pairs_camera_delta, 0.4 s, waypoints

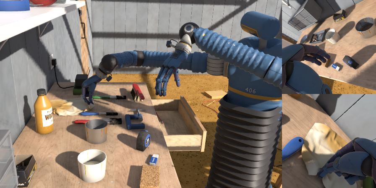R -264 44 1439, -4 94 35, -99 0 -11, 0, tips 16 37 143, 14 51 142, 6 36 77, -9 36 57. L 115 -24 1102, -3 94 35, 64 -25 73, 116, tips 15 27 139, 23 -111 142, 6 -111 142, -10 -112 137. Camera 742, 3 -94 -35

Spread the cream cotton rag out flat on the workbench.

R: position x=+3 y=+10 z=+6 rotation rx=-0.2 ry=+0.6 rz=+0.1 thumb thumb_x=-1 thumb_y=-9 thumb_z=+1 index index_x=+1 index_y=+4 index_z=-1 middle middle_x=+0 middle_y=-2 middle_z=+2 ring ring_x=+0 ring_y=-3 ring_z=+8 | L: position x=+0 y=+0 z=+0
